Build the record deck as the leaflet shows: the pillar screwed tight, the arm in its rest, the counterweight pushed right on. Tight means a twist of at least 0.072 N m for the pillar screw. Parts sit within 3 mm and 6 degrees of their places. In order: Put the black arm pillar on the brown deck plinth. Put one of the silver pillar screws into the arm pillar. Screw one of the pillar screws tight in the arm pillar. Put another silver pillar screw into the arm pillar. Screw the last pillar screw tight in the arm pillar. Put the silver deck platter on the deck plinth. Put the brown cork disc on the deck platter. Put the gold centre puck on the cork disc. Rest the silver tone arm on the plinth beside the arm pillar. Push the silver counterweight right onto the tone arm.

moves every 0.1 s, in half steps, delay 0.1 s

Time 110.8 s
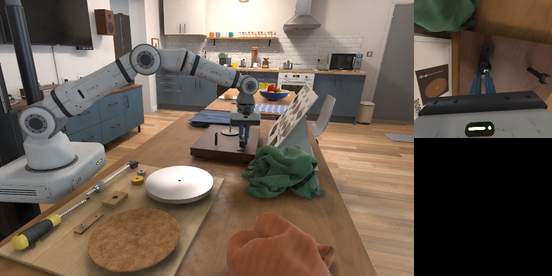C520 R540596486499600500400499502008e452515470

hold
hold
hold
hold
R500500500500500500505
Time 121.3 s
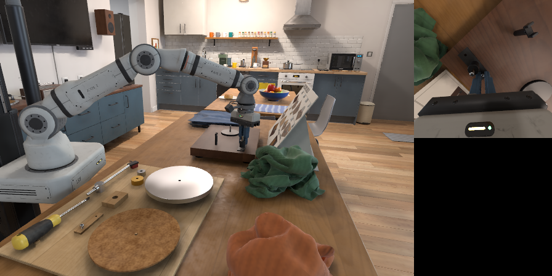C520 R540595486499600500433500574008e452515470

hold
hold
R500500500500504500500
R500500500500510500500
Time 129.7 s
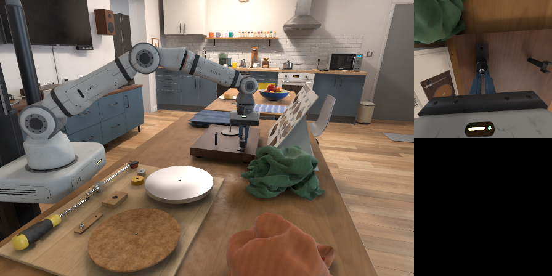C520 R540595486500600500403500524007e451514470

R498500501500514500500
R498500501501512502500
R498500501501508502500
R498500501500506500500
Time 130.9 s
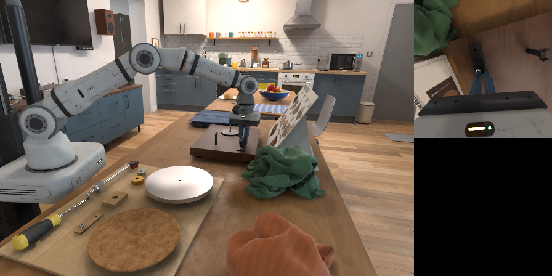C520 R540595486500600500409500542007e451514470

R497500500500508500500
R497500500500506500500
R497500500500506500500
R497500500500506500500
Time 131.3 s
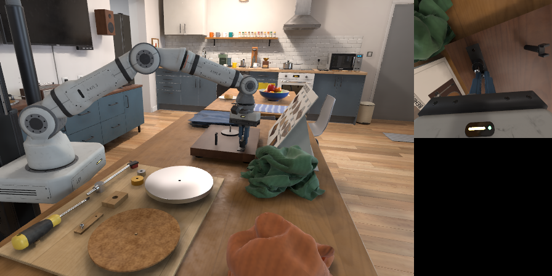C520 R540595486500600500412500548007e451514470

R497500500500506503500
R497500500500508503500
R497500500500512500500
R498500501500516500500
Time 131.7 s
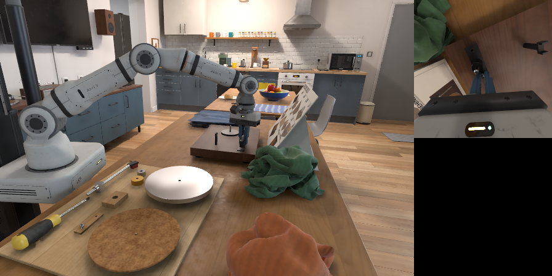C520 R540595486500600500415500552007e451514470

R498500501500516500500
R498500501501514502500
R497500500500514500500
R497500500500516500500
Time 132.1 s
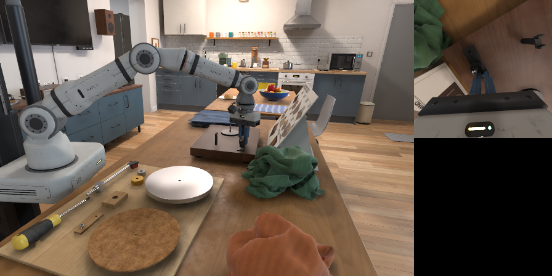C520 R540595486500600500421500561007e451514470

R497500500500516500500
R498500501501516502500
R498500501501514502500
R498500501500514500500
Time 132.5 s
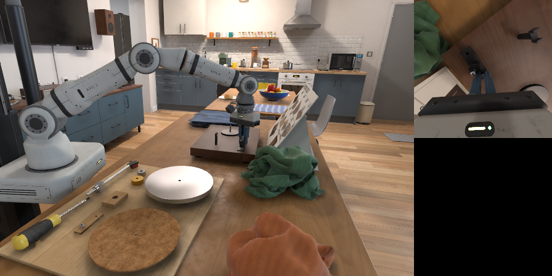C520 R540595486500600500427500569008e451514470

R498500501500514500500
R498500501500512500500
R497500500501508502500
R497500500501506502500
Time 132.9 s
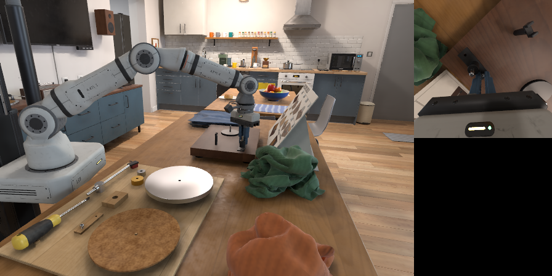C520 R540595486500600500434500575008e451514470

R497500500500506500500
R497500500498506501500
R497500500498506501500
R497500500501508502500
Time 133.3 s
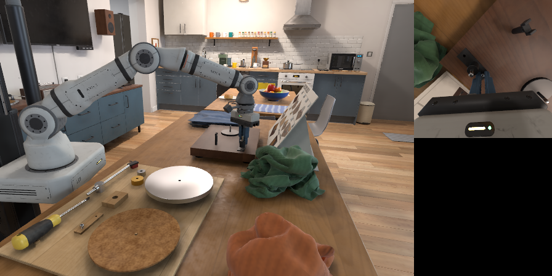C520 R540595486500600500437500578007e451514470

R497500500501510502500
R498500501500508500500
R498500501500504500500
hold
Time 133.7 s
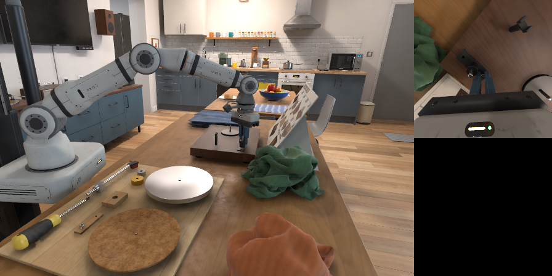C520 R540595486500600500442500581007e451514470

hold
R498500501500500500515
R498500501500500500505
hold
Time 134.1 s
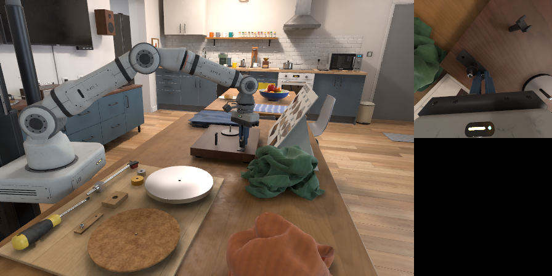C520 R540595486500600500442500582010e451514470

hold
R499498498500476500500
R499498498500430500500
R500500500500396500500
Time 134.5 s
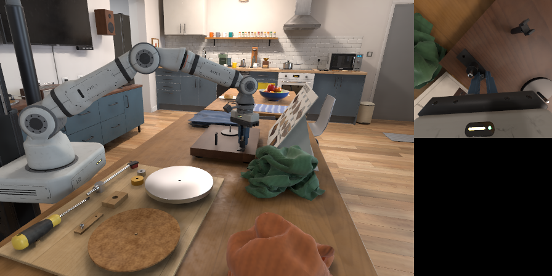C520 R540595486500600500433500574012e451514470

R500500500500386500500
R500500500500384500500
R502498499500384500500
R502500499500408500500
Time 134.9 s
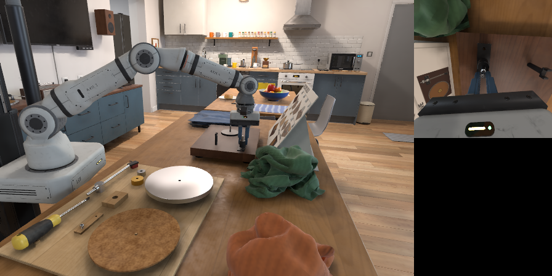C520 R540595486500600500400500501012e451514470

R500500500500452500500
hold
hold
hold
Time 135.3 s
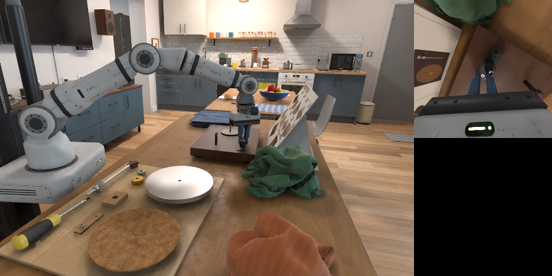C520 R540596486500600500405500470012e451514470

R500500500500500500488
hold
hold
hold
hold
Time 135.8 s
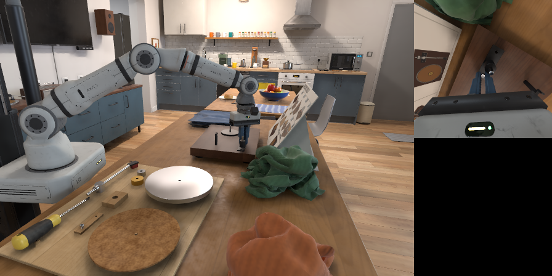C520 R540596486500600500405500470008e451514470

hold
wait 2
R500500500500506500500
R500500500500510500500
R500500500500512500500
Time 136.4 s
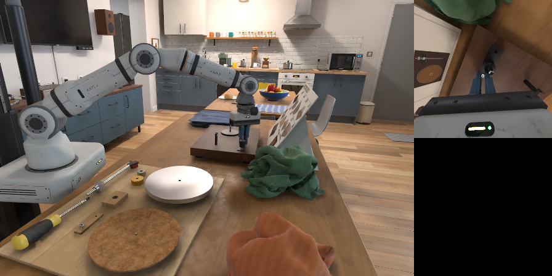C520 R540595486500600500404500472007e451514470

R500500500500512500500
R500500500500496500500
hold
hold
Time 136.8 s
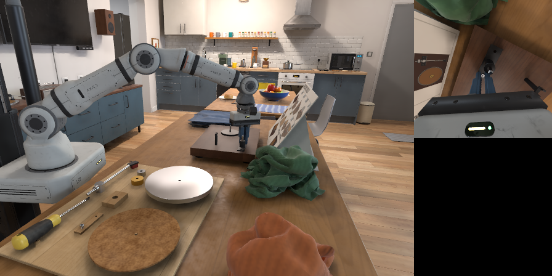C520 R540595486500600500404500474007e451514470

hold
hold
R500500500500504500500
R500500500500510500500
R500500500500512500500
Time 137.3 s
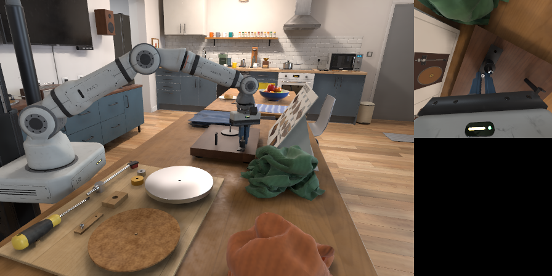C520 R540595486500600500403500476007e451514470

R500500500500498500500
hold
hold
hold
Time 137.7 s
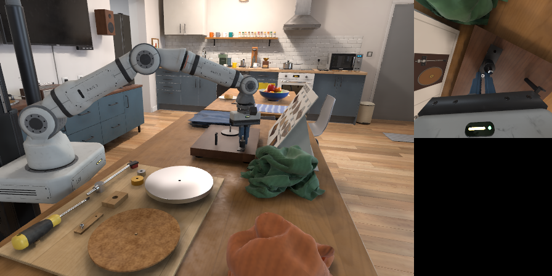C520 R540595486500600500403500475007e451514470

hold
R500500500500504500500
R500500500500510500500
R500500500500512500500
R500500500500498500500
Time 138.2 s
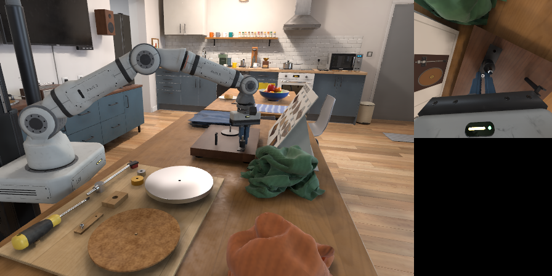C520 R540595486500600500402500478007e451515470

R500500500500494500500
hold
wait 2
R500500500500500500514
R500500500500500500507
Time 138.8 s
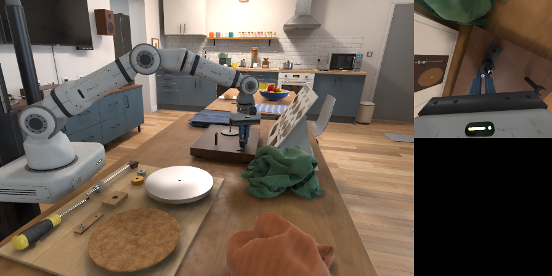C520 R540595486500600500403500477007e451515470

hold
hold
hold
hold
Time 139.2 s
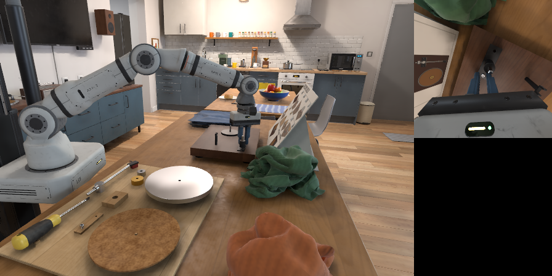C520 R540596486499600500403500477014e451515470

R500478500
R499456498
R499428498
R494416495500496500505
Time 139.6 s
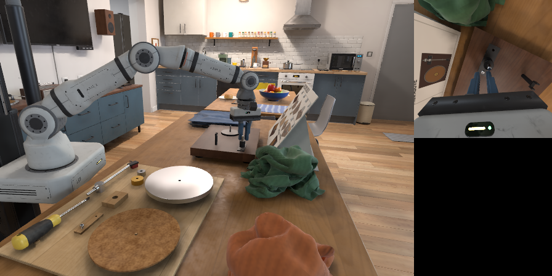C520 R540590486500600500403500477014e451513470

R474426474500484500500
R451448449500474500500
R435468431500474500500
R429480425500476500500
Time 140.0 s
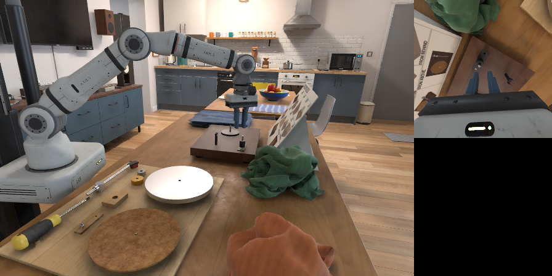C520 R532576477500600500407500463019e441499465

R428490424500474500500
R428494421498472501500
R429496418498470501503
R429498418498466501500
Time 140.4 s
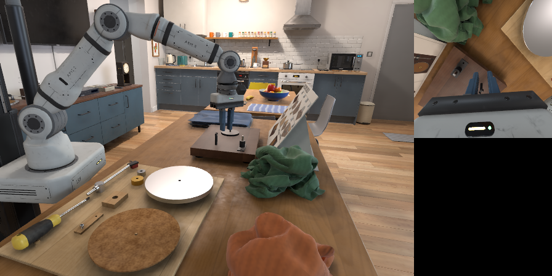C520 R519574463500600500415500448019e432489459

R429498418500464500500
R428500421501464502496
R428502421500466503500
R428504421498466501500
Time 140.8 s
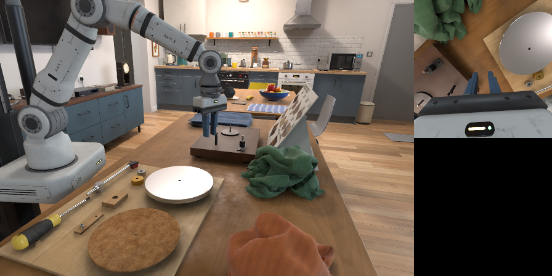C520 R504574446500600501431501428021e420480452

R427504419498466501500
R429504418500466500500
R432504419500466500500
R430504420498466501500
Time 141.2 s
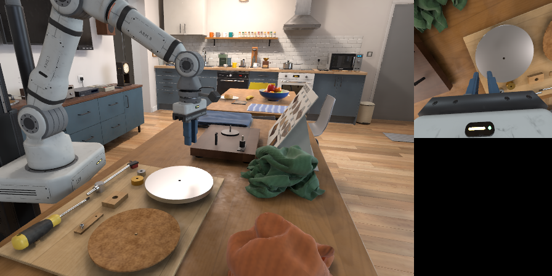C520 R489575429500600501450501413018e409474447

R430506420498466501500
R430508420498466501500
R430510420500466500500
R430512420500464500500
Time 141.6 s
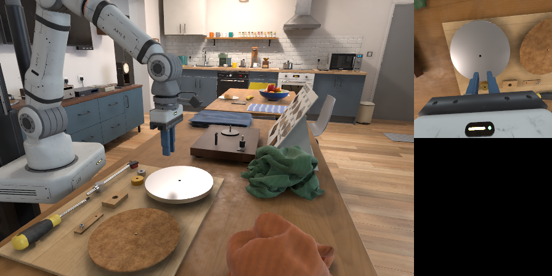C520 R475577412500600500473500404018e401471442

R430514420498464501500
R430514420498464501504
R428514421498462501500
R427516422498460501500
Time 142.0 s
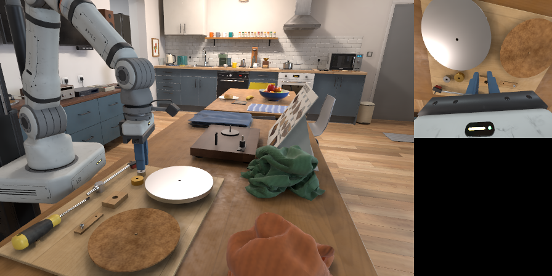C520 R460580396500600501499501400018e395470437

R425518423498460501500
R427520427498462501497
R429532433498470501500
R434546439498478501500
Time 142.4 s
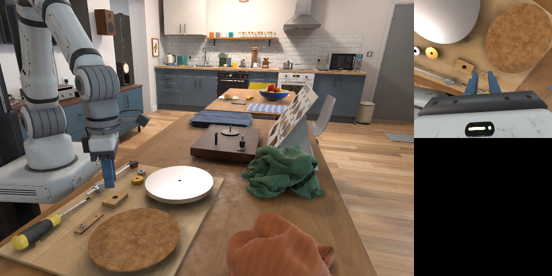C520 R445584380500600500526500404022e391470432

R447554450500484500500
R459552460500490500500
R471542474498494501500
R480528482498496501500
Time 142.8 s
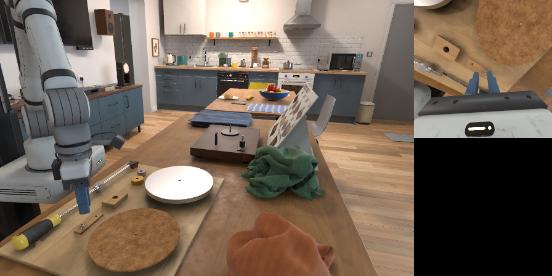C520 R434595370500600501536500407019e391472424

R490514493
hold
R500500500
hold
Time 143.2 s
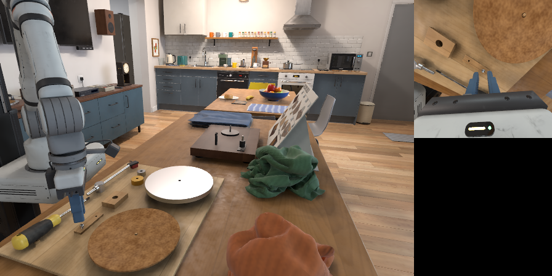C520 R432597369500600500537500407019e392473421

hold
R500504500
R500510500
R502518499
R503522500
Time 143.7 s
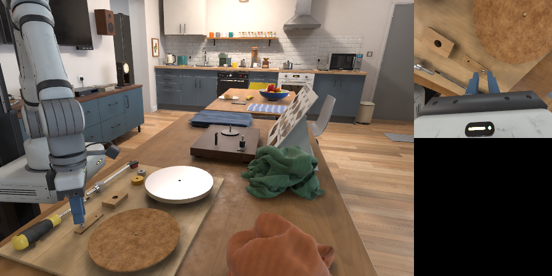C520 R432599369500600500537500407019e392474421

R503524500
R500520500
R500516500
R500510500
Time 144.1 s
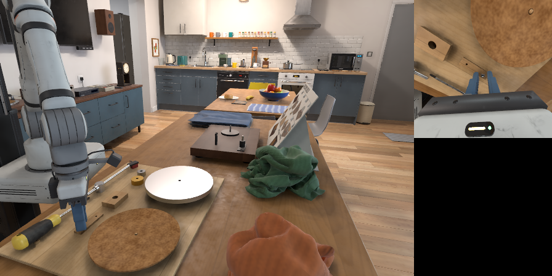C520 R433604369500600500537500407019e395475418

hold
R500500500
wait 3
R500500500500500500503
hold
R498500501500500500481
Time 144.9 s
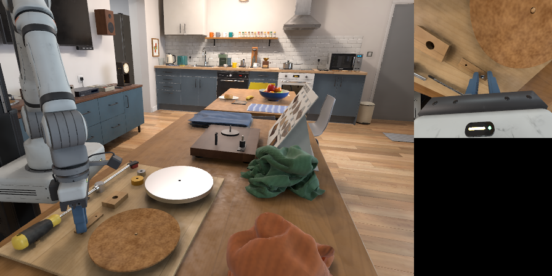C520 R433604369500600500537500407019e395476417

hold
hold
hold
hold
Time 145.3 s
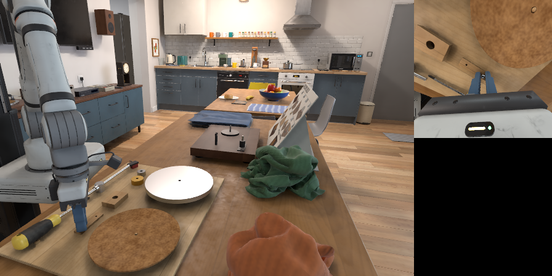C520 R433604369500600500537500407008e395476417

hold
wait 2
R500480500
R501458502500498500500
R511434512500494500500
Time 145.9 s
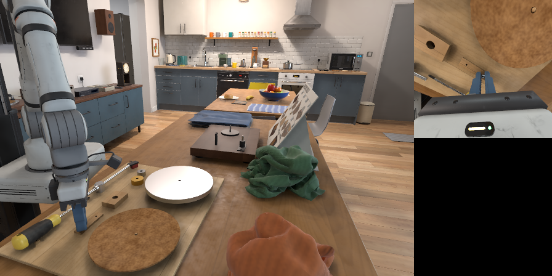C520 R433603369500600500537500407008e394475418

R525422524500490500500
R542424541500488500500
R557438555500486500500
R568458567500480500500
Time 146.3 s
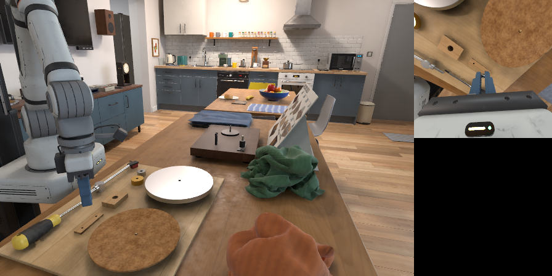C520 R437588373500600499543499410008e390470428

R574472572502476499500
R575480574502474499500
R575484574503472500500
R574488575502472499500
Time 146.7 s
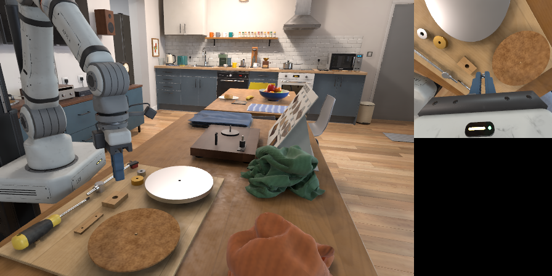C520 R454581390500600499559500419008e393469436

R574488575502472499500
R575490574500472500500
R578492574500474500500
R575494574502474499500
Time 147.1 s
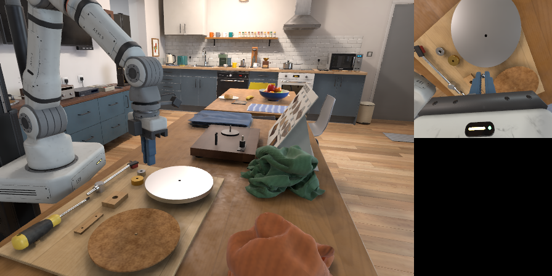C520 R468579404500600499572500431008e397470439

R575490574502474499500
R575492574502474499500
R578494577502474499500
R575496577502474499500
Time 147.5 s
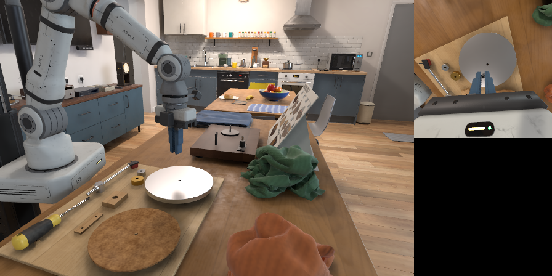C520 R485577421500600500585500447008e408474444

R575496577502474499500
R575496574500474500500
R575496574500474500500
R575496574502474499500
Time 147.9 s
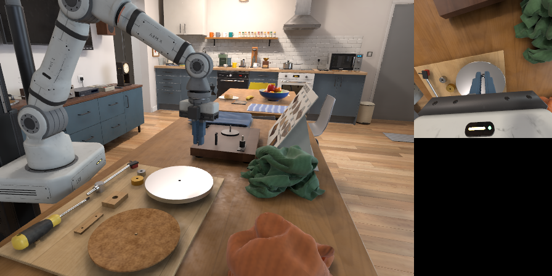C520 R501576437499600500593501465008e419479449

R575498574502474499500
R577498573500474497500
R577498576499474498500
R577500576500476500500
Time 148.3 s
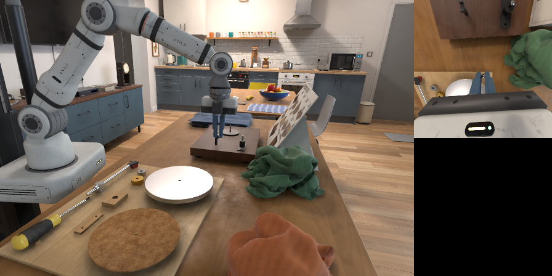C520 R515576451500600500598500481008e428485453

R577504576502480499500
R576518571502488499500
R567532563
R544554540
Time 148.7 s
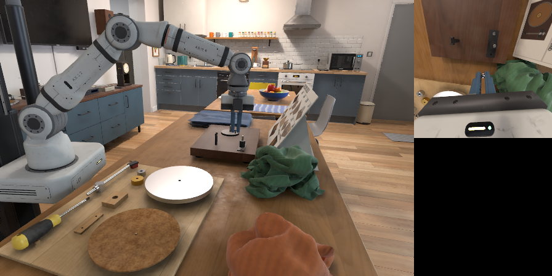C520 R531577466500600500600500495008e441498460

R517564517
R501554502
R499538498
R499520498
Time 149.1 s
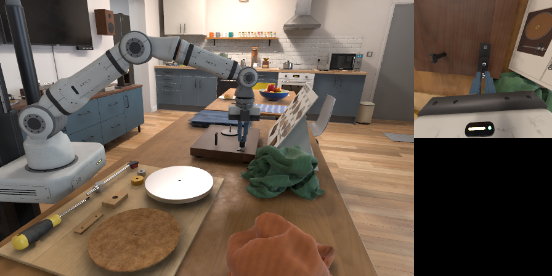C520 R537588471500600500600500495008e447506463

hold
hold
hold
hold
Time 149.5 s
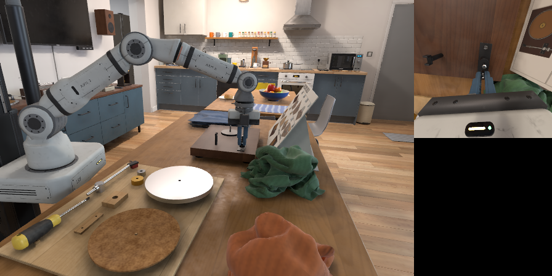C520 R537591471500600500600500495008e447507463

hold
R498502501
R498506501
R498506501
R500506500
R500504500
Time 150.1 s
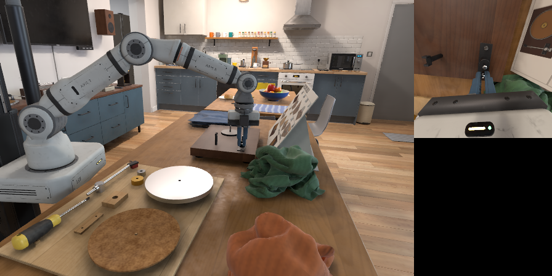C520 R536592471500600500600500495008e447507463

R500504500
hold
hold
hold
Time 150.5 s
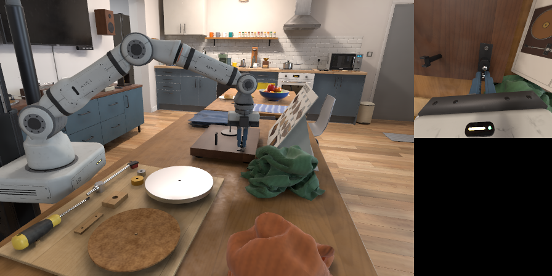C520 R537593471500600500600500495008e448507463

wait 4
R498502501
hold
hold
R500500500
R499502498
hold
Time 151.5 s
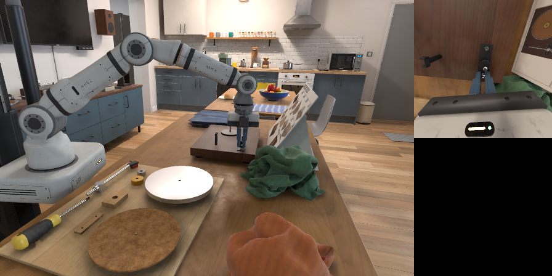C520 R536593472500600500600500495008e448507463

R500502500
hold
R500502500
hold
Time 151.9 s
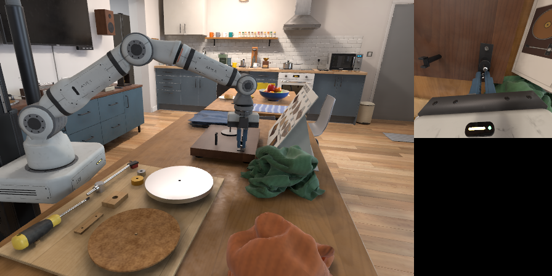C520 R536594472500600500600500495008e448507463

R500502500
R500502500
hold
R500500500
R500502500
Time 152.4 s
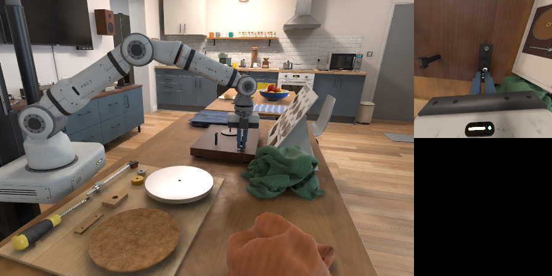C520 R536594471500600500600500495008e448507463

hold
hold
R498500501
R498502501
R500502500
